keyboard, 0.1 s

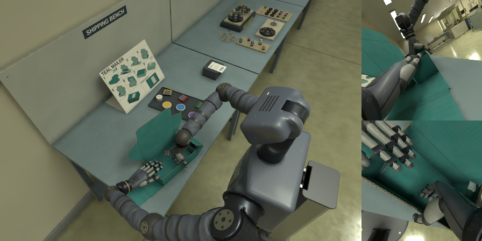R -3 1121 623, 34 87 -35, -62 49 62, 52, tips 15 11 124, 21 77 125, 4 80 124, -12 79 121, -28 81 109. L -152 1145 537, 51 81 30, -58 58 -57, 30, tips 55 -104 75, 27 -143 97, 5 -154 102, -17 -145 98, -40 -125 83. Base. Camera 1152, -1 77 63, 100 1 0

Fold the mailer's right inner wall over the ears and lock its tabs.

R> z4 L> f1 little 0 1 2
